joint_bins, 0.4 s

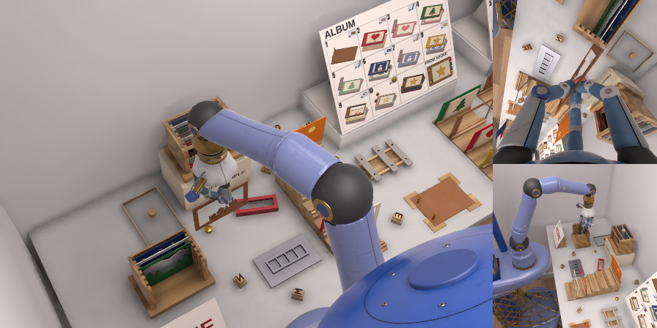R joints 2 17 8 94 -4 71 14, 498 24 266, -4 -3 -100, 99 -12 -4, 0, tips 0 -8 146, 6 5 144, -6 5 144. Torso joints 530. Base. Camera -142 461 1424, 47 -37 -80, -63 -78 0

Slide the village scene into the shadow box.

95 143 138 108 122 136 169 0 128 128 128 128 128 128 128 128 128 128 128 128 128
